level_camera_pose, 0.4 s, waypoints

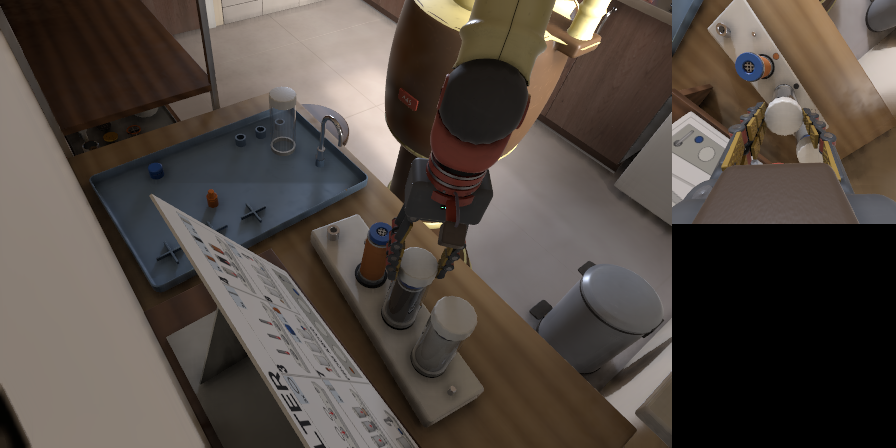R 163 525 369, 0 100 0, 100 0 -9, 57. Base. Camera 720, 6 77 64, 100 -8 0
R541631342500600500600500491057 B500500500

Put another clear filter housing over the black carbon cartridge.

R541632342501600500600499491072
